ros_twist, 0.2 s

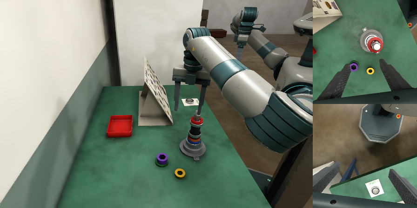R 338 -155 273, 0 0 -100, 0 100 0, 128. L 464 400 236, 1 1 -100, -99 -14 -1, 77. Base. Camera 321 998 616, 36 -78 -51, -90 -43 1

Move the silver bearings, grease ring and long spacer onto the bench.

right_twist: {linear: {x: -0.001, y: -0.002, z: 0.000}, angular: {x: 0.00, y: 0.00, z: 0.00}}
right_gripper: {position: 0.128}
left_twist: {linear: {x: -0.086, y: -0.125, z: -0.067}, angular: {x: 0.00, y: 0.00, z: 0.00}}
left_gripper: {position: 0.077}
cmd_vel: {linear: {x: 0.000, y: 0.000}, angular: {z: 0.00}}
